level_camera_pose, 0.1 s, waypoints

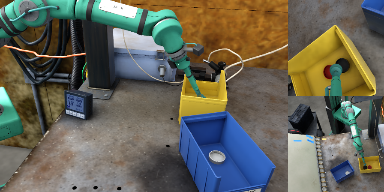R 212 494 805, 48 87 11, -49 37 -79, 40. Camera 1473, 1 51 86, 100 -1 0
R553624451548587511451537421040

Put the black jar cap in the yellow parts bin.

R547602451556582511454542422040
